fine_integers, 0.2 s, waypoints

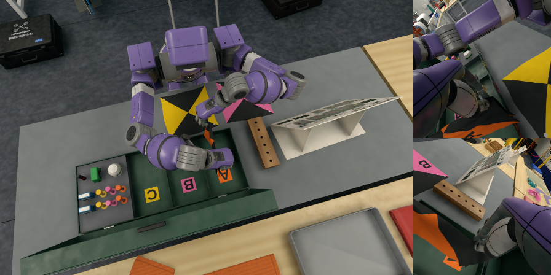R 566 12 203, 0 0 -100, -2 100 0, 0, tips 15 39 124, 21 50 126, 2 47 124, -13 47 122. L 373 9 203, 0 0 -100, -2 100 0, 0, tips 17 -46 121, 23 -60 125, 5 -58 125, -12 -53 122. Base. Camera 784 -80 1022, -37 8 -93, 25 97 -2
56576,1242,20286,299,-31399,-3,0,1528,3897,12380,2130,4990,12553,247,4651,12433,-1285,4655,12154,37295,872,20317,-258,31377,28,0,1740,-4624,12114,2260,-5981,12539,454,-5762,12520,-1241,-5350,12154,0,0,0

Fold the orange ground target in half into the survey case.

56877,765,20136,298,-31404,-72,0,1924,7186,10672,1834,2677,11350,545,3766,11924,-1284,4648,12154,37606,487,20167,-259,31377,28,0,1899,-7024,10791,2011,-4004,11715,494,-4810,12084,-1241,-5338,12153,-13,25,1
